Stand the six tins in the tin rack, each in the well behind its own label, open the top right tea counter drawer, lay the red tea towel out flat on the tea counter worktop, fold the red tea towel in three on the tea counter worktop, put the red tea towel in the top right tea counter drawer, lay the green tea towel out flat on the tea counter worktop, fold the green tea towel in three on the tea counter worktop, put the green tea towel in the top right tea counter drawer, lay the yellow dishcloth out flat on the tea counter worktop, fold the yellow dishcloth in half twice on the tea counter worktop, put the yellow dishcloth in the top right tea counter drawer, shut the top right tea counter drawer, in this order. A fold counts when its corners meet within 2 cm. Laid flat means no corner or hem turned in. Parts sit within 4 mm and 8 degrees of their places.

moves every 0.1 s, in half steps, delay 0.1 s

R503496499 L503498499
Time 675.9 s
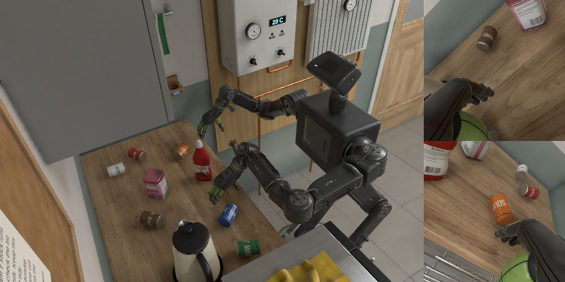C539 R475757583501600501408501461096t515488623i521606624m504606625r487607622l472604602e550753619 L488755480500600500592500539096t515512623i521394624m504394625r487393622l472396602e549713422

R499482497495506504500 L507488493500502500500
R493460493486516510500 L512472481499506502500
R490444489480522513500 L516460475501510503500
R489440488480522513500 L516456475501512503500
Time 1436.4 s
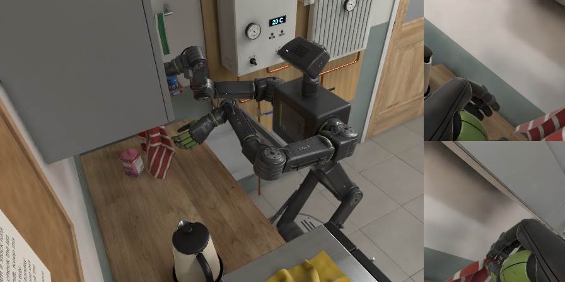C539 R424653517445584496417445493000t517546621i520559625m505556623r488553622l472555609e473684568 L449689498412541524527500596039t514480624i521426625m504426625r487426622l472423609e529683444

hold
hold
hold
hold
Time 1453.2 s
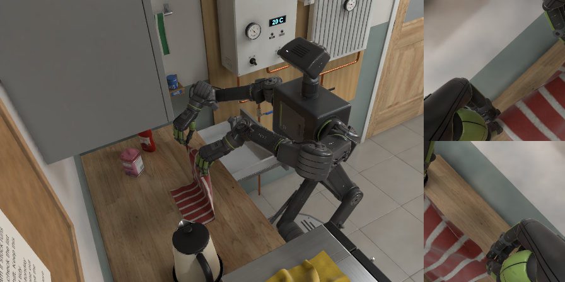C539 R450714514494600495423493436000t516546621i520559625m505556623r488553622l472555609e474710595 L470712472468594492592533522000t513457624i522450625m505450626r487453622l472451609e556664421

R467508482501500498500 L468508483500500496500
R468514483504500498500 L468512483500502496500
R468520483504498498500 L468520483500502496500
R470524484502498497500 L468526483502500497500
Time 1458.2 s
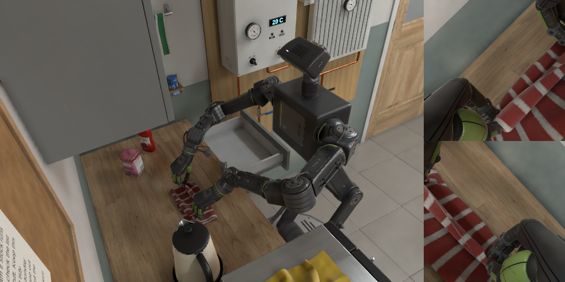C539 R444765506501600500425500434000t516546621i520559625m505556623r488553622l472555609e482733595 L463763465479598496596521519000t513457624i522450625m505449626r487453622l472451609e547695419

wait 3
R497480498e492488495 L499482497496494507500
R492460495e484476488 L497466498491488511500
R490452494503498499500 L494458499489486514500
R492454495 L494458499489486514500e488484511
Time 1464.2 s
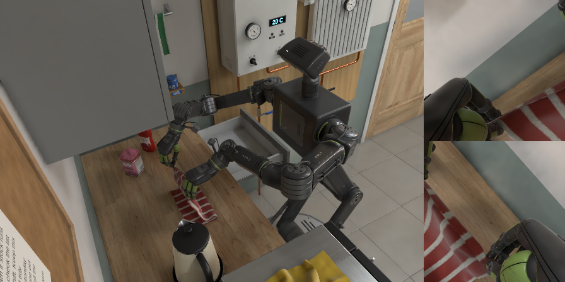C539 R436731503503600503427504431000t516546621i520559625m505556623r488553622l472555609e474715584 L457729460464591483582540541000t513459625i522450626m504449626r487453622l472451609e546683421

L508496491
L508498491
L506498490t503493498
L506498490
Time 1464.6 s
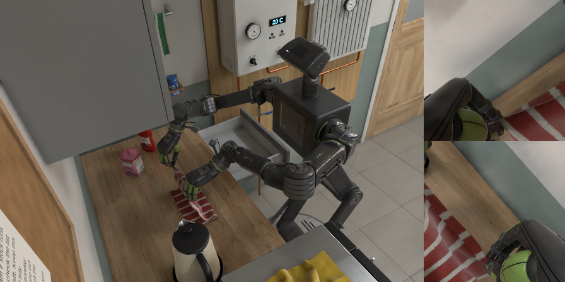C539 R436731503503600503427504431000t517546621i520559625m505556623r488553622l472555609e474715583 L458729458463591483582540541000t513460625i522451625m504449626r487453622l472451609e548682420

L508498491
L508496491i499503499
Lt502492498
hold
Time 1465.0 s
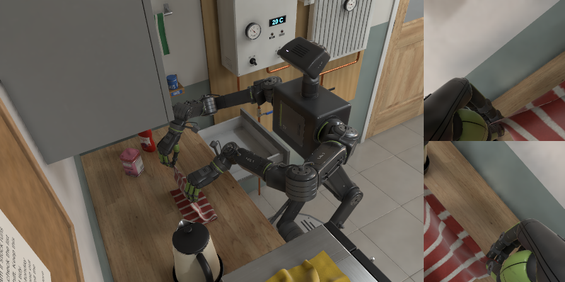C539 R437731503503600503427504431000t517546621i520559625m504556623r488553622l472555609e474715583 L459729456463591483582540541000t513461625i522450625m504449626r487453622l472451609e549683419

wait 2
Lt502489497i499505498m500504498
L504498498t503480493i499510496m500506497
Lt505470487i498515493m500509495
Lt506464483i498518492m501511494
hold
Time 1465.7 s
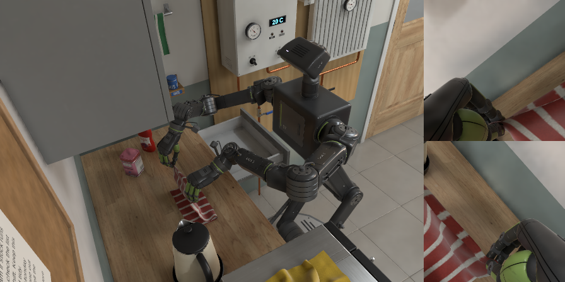C539 R437731503503600503427504431000t517546621i520559625m504556623r488553622l472555609e474715583 L459729456463591483582540541000t514460625i522451625m503450626r487453622l472451609e549683419

Lt505465483
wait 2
Lt504473488i499515494m500508496
Lt504478492i500511496m500507497
L503498495t503482493i499509496m500506497
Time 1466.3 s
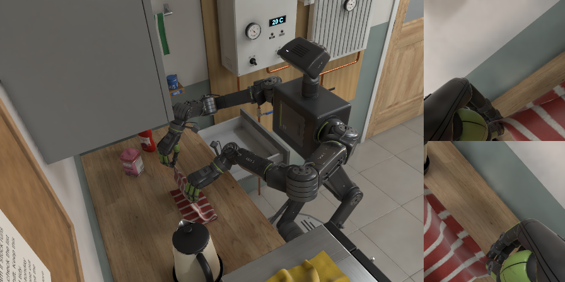C539 R437731503503600503427504431000t517546621i520559625m504556623r488553622l472555609e474715583 L459729456463591483582540541000t514460625i523451625m504450626r487453622l472451609e549683419

L505498492t502485495i497507497m500505498
L507498488t502488496i498507497m500504498
L507498488t502489497i499507498
Lt501490497
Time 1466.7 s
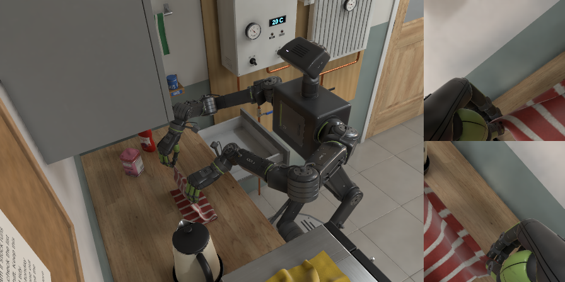C539 R437731502503600502427504431000t517547621i520559625m504556623r488553622l472555609e474715583 L459729455463591483582541541000t514460625i522449626m503450626r487453622l472451609e550683418

Lt501491497i499506498
Lm501503499
Lt500492498
hold
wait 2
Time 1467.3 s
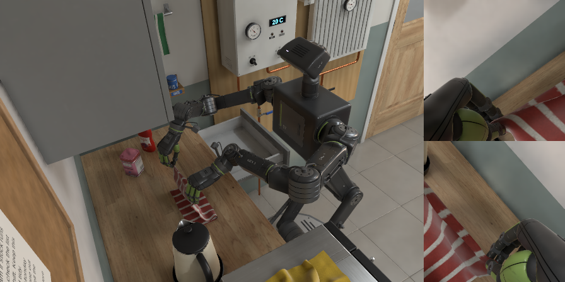C539 R437731502503600502427504431000t517547621i520559625m504556623r488553622l472555609e474715583 L459729455463591483582541541000t516461626i522448626m504450627r487453622l472451609e550683418

Lt500489497i498507498m500504498
L504496498t501480493i498512496m500506497
L501496503t503470487i497518493m501509495
L497498508t504465483i497520491m501511494
L499498506t503465483
hold
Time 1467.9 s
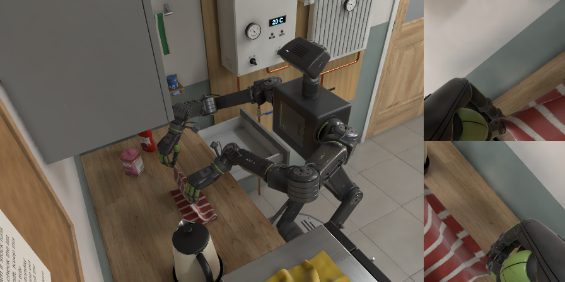C539 R436731503503600503427504431000t517546621i520559625m504556623r488553622l472555609e474715583 L459729456463591482582540541000t516459625i523449626m502451626r487453622l472451609e549683419

Lt503465483i496520491
hold
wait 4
Le497480508
Le496460514
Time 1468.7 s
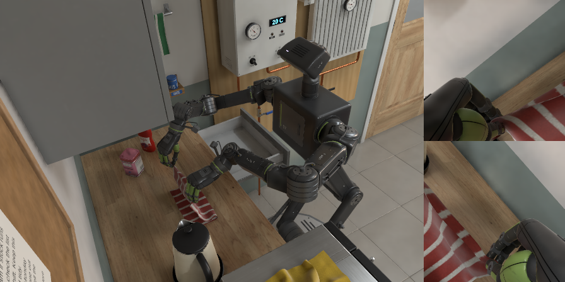C539 R436731503503600503427504431000t517547621i520559625m504556623r488553622l472555609e474715583 L459729456464591483582540541000t515459625i521449626m502451626r487453622l472451609e549681419

Le498448518
Le496450521
Le497460520
L503496499
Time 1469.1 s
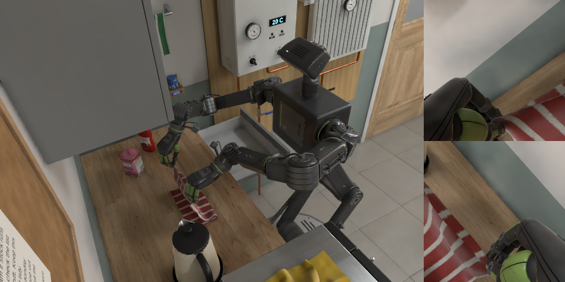C539 R436731503503600503427504431000t517547621i520559625m504556623r488553622l472555609e474715583 L459729456463591482582541541000t515459625i521449626m502451626r487453622l472451609e549671423

hold
R503496499
hold
hold
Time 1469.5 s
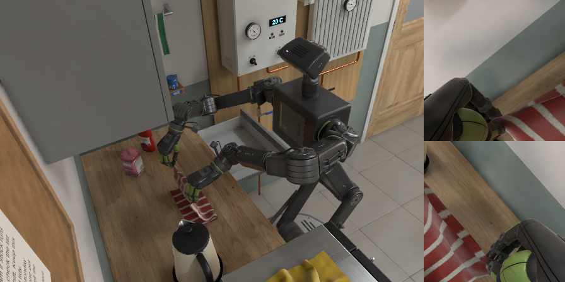C539 R436731503503600503427504431000t517547621i520559625m504556623r488553622l472555609e474715583 L459729456464591483582540541000t515459625i521449626m502451626r487453622l472451609e549670423

hold
hold
R490512496499502502500 L490510496500502496500
R479526492499504502500 L478524491503504492500
R476532490499504502500 L473532490505504489500
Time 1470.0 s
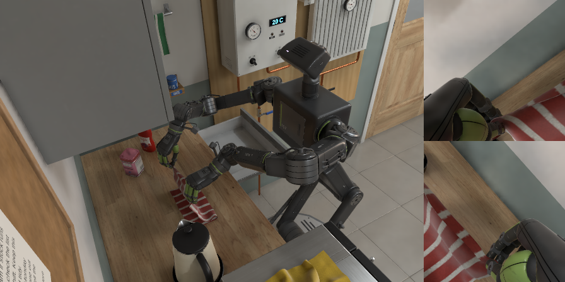C539 R434734502502600502426503433000t517546621i520559625m504556623r488553622l472555609e474716583 L456732455466593484584538540000t515459625i521449626m502451626r487453622l472451609e548672424

R479532489499504502500 L473532490505504489500
R481532488499504502500 L476532492504506490500
R485532490498504503500 L481532493505506492500e486516508
R484532492498504503500 L485534490504504493500
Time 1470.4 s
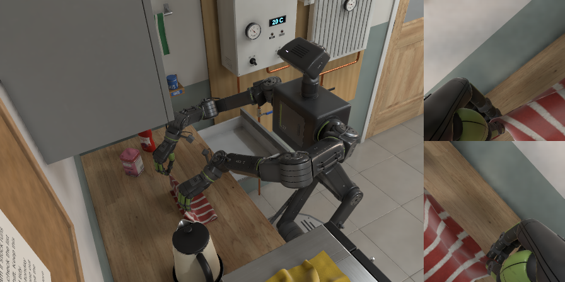C539 R429741499501600501424502435000t517546621i520559625m504556623r488553622l472555609e474719581 L451739453473596488588529538000t515459625i521449626m502451626r487453622l472451609e545675425

R485534493 L486534492504502493500
R486538492 L485536493501502494500
R488538493499502502500 L485536493501504494500
R490538494 L488538493503504495500
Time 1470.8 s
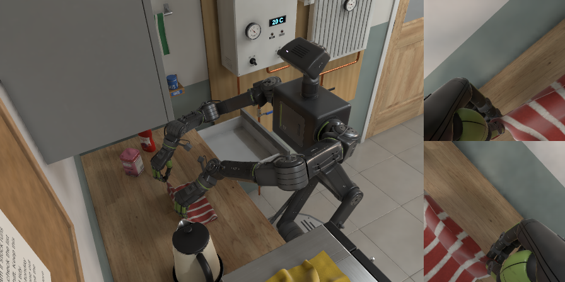C539 R426750498501600501423501436000t517546621i520559625m504556623r488553622l472555609e476722579 L447748452478597490590524537000t515459625i521449626m502451626r487453622l472451609e542680426

R493538496499502502500m500496499 L493538493503502495500
R508528503 L509530501502502497500e493514503
R525520513 L526520511e502504497
R533516518t501515493i500486495 L534514517500502500500
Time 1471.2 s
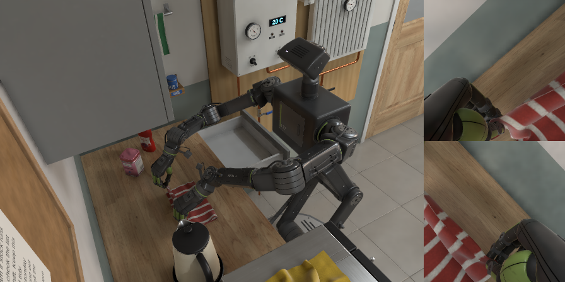C539 R427757498500600500423500436000t517546621i520559625m504555624r488553622l472555609e477726581 L448755452481598492591521536000t515459625i521449626m502451626r487453622l472451609e541683426

R533516518 L536516518500504500500
R533514516 L535516515499504502500
R533514516e507508526 L534516514
R534514517 L534514517499502502500
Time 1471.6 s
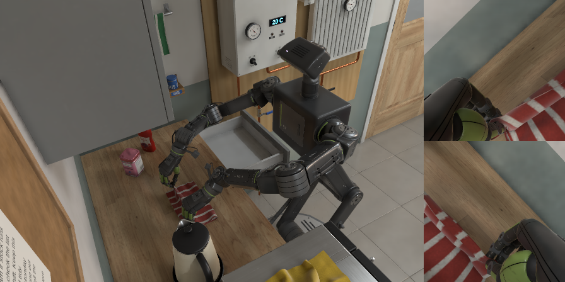C539 R434760502500600500423500436000t517546621i521559625m504555624r488553622l472555609e479729587 L455759456480598492592522534000t515459625i521449626m502451626r487453622l472451609e543685424

R534514517 L534512517499502502500
R536514518 L537512516
R536512518 L536512518500502500500e507504493
R534512517 L534512517500502500500e506502494
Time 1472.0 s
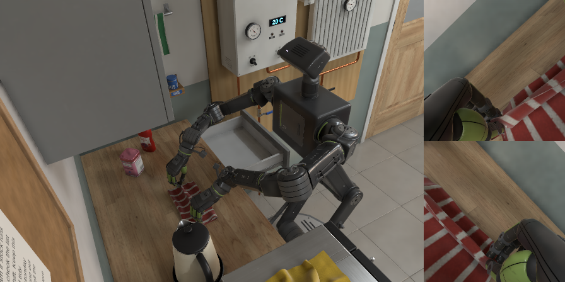C539 R441763505500600500423500436000t517546621i521559625m504555624r488553622l472555609e481732593 L462762459479597492592523532000t515459625i521449626m502451626r487453622l472451609e545687422

R533512516 L533512516500502500500e507502493
R521506511 L521508508500502500500
hold
L503498499
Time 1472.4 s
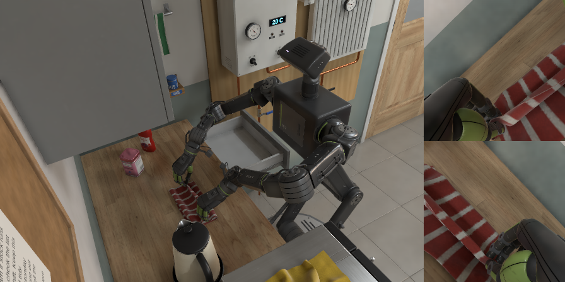C539 R445765508500600500423500436000t517546621i521559625m504555624r488553622l472555609e482733596 L467764461478597492592523531000t515459625i521449626m502451626r487453622l472451609e545687421

hold
hold
hold
R511498502 L508500505
R517500503 L514502508501500503500
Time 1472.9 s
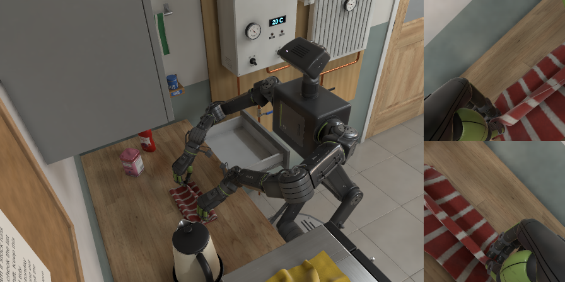C539 R445765507500600500423500436000t517546621i521559625m504555624r488553622l472555609e482733596 L467763461479597492592523531000t515459625i521449626m502451626r487453622l472451609e546687421

R518502504 L516504508
R518502504 L516504508500500504500
R519502507 L516506508
R519504507 L516508508500500504500
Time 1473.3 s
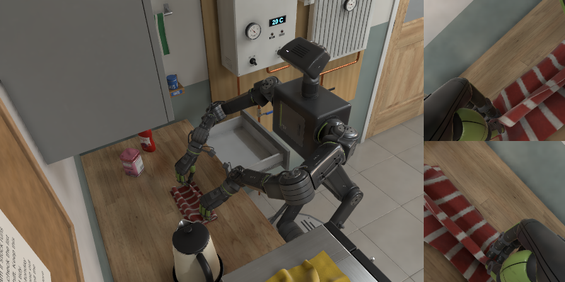C539 R449766508500600500423500436000t517546621i521559625m504555624r488553622l472555609e483734598 L470765463476597492592525531000t515459625i521449626m502451626r487453622l472451609e546689420

R519504507501500498500 L516508508500500504500
R516504508502500497500 L516508508498500503500
R511504505502500497500 L511508505498500503500
R506506501504500498500 L508508503500500504500
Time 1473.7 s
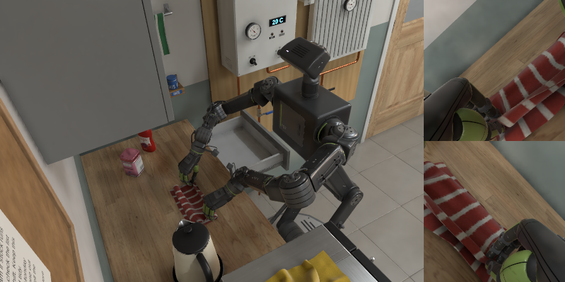C539 R452767510501600501423502436000t517546621i521559625m504555624r488553622l472555609e484735599 L472767465473596491591528531000t515459625i521449626m502451626r487453622l472451609e546692420

R498510496 L503506499500500504500
R492512495500500500500 L499504497t504466484
R493506496t500508496i499490496m500499499r500502500l500502500 L499502497499500502500t503476489i498513494m503505496r500496500l499496500
R498500499t498495501i500498499m500503501r500506500l500506500 Lt501495496i500500498m502495498r500490500l499491501
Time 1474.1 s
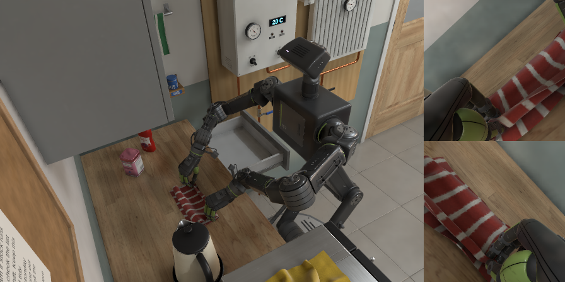C539 R451770509502600502423503436000t517546621i521559625m504555624r488553622l472555609e484735598 L472768464471595491590530531000t515458625i521449626m502451626r487453622l472451609e546694420

Rt498486503i500503500m500506501r500509500l500508500 Lt501509499i501490500m501488500r500486500l500486500
Rt498485503m500507501l500507500 Lt501512500i501488500m501489500
Ri500504501m500504501 Lt501512501i500490500m501491501r500494500
Rt500496501 Lt500505501i500497500m500497500l500497500
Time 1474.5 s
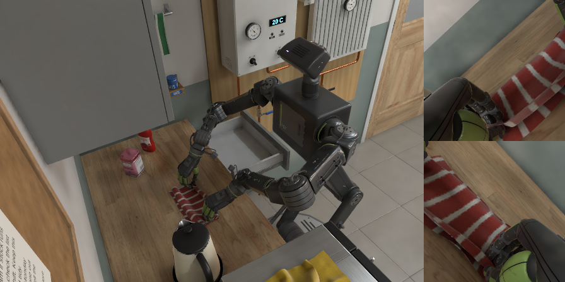C539 R451770509502600502423503436014t515533624i521561625m504562625r488562622l472564609e484735598 L472768464471595490590531531013t515466624i521438626m504439625r487439622l472437609e546694420

Lt500502500i500501500
Rt500495500i500505500m500505500r500506500l500506500 Lt500508500i500496500m500495500r500493500l500493500
Rt500492500i500509500m500509500r500509500l500509500 L502496501t500512500i500492500m500492500r500491500l500491500
Rt500496500i500504500m500504500r500504500l500504500 Li500495500m500495500r500495500l501495500
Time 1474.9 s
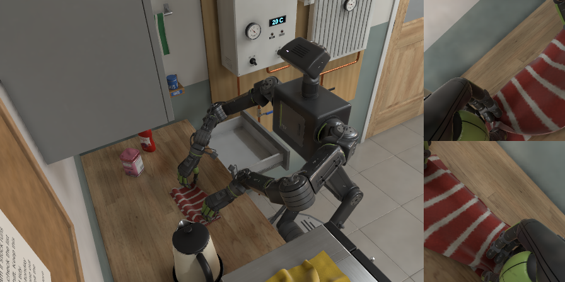C539 R451770509502600502423503436022t515528624i521565626m504565625r488566622l472568609e484735598 L472768464471595491590531531022t515471624i521435626m504434625r487434622l472432609e546694420

R503496499t500493500i500507500m500507500r500507500l500507500 L506494501t499514500i500493500m500493500r500493500l500493500
R503492499 L510494504t500512500l500495500e500494500
R503484499 L513490506t500510500e499490502
R502476501 L515486507t500505500m500499500
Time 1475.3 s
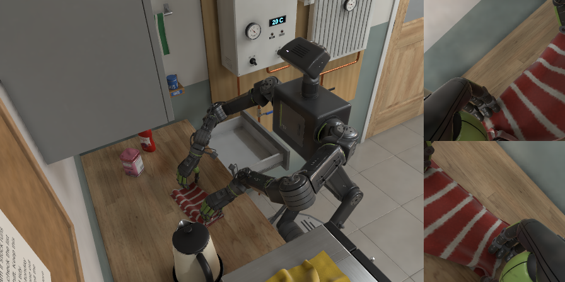C539 R451769509502600502423503436038t515521624i521573626m504573625r488574622l472576609e484735597 L473767465471595491590531531043t515485624i521426626m504426625r487426622l472424609e546692420

R502466501 L513472506t499500500
R502456501 L510460504t500494500
R503448499 L503450502t500493501
R504448500 L500448500e508464498
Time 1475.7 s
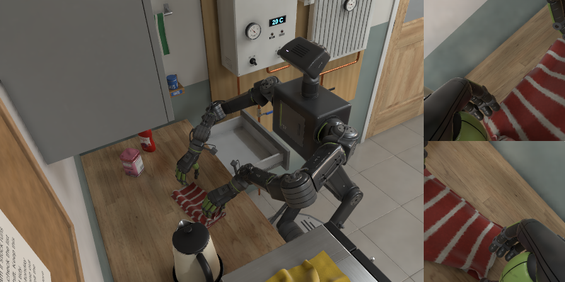C539 R451762509502600502423503436039t515520624i521574626m504574625r488575622l472577609e482731597 L475761466471595491590531530043t515484624i521426626m504426625r487425622l472423609e548688419

R503464499 L501466498e503472502
Lt500499500e502490501
R502498501
hold
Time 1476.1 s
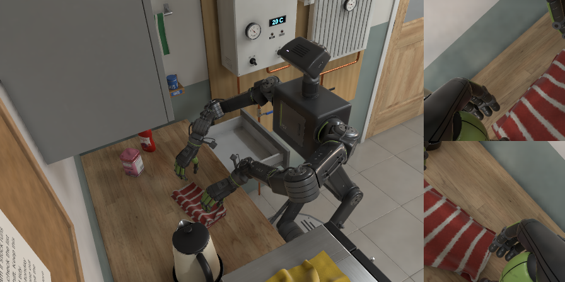C539 R451756509502600502423503436039t515520624i521574626m504574625r488575622l472577609e481730596 L475756466471595490590531530040t515481625i521426626m504426625r487425622l472423609e549685419

L502496501
R503500499t500501500i500499500m500499500r500499500l500499500 Lt500499500i500501500m500501500r500501500l500501500
R499506490500496500500 L505498503501500494500
R494512482499492502500t500502500r500498500l500498500 L510502504505500489500t500498500r500502500l500502500
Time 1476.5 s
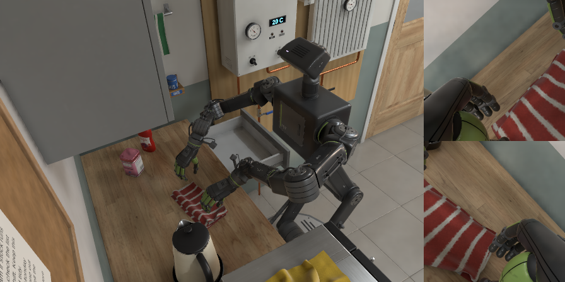C539 R451757509502600502423503436038t515521624i521573626m504573625r488574622l472576609e481730595 L475756466473596491591529531038t515480625i521426626m504426625r487426622l472424609e549684419

R494516480498492503500t500506499i500497499m500499499r500498500l500498500e499502490 L510504504506500487500i500501500m500501500
R494520482498492503500t500501500i500498500m500499500r500497500l500497500 L508506503504498486500r500502500l500502500
R495518485498492503500t501506499i500496500m500498500r500498500l500498500 L507510504504498486500t500494499i500504500m500502500
R497520489497492501500t500500501i500499500m500498500 L507514504504500486500t500498500i500503500m500503500r500502500l500502500
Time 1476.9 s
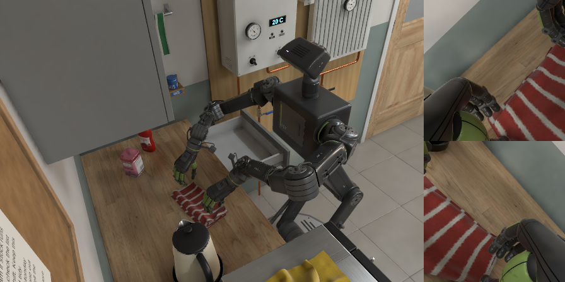C539 R449761505500600501428501431032t515524624i521570625m504572625r488571622l473573609e481731594 L477758467483598494593518532034t515477625i521428626m504428625r487428622l472426609e548683419

R500520496497494501500t500506499i500497499 L505516503505500484500t500493498i500504499
R501520498499496502500t500498500i500501500m500499500 L503516502507500485500t500501500i500501500m500501500
R502522501i500501500 L502520501505500489500i500499500
R503524499 L501526498504500490500
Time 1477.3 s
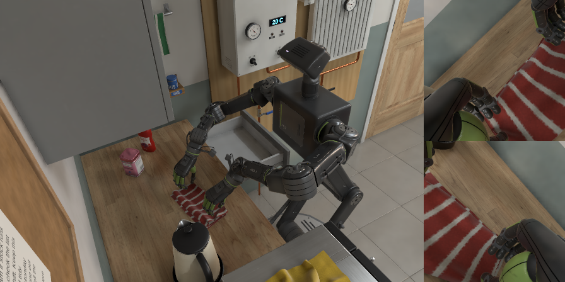C539 R448766504500600500430500428030t515525624i521570625m504570625r488571622l473573609e482733594 L478762467493600498594507533030t515475624i521431625m504430625r487429622l472427609e547684420

R503524499 L501534498504498490500e487512509
R503522499 L503538499503500492500
R502514501 L502524501500500496500
R502504501
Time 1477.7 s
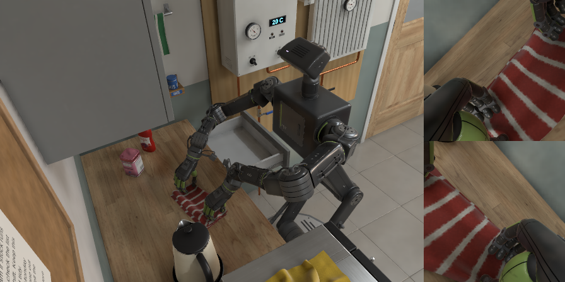C539 R448771504500600500430500428031t515524624i521570625m504570625r488571622l473573609e483735595 L478769467499600500594501533031t515476624i521430625m504430625r487429622l472427609e545687421

hold
hold
Rt500499501
hold
hold
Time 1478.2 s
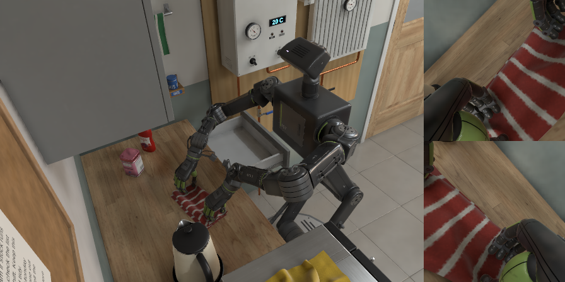C539 R448771504500600500430500428031t515524624i521570625m504570625r488571622l473573609e483735595 L478769467499600499594501533031t515476624i521430625m504430625r487429622l472427609e545687422

hold
Rt500499500
hold
Rt500498500
hold
R503500499 L503502499
R503504499 L503504499
Rt501499500 L502506501
R502504501 L502508501
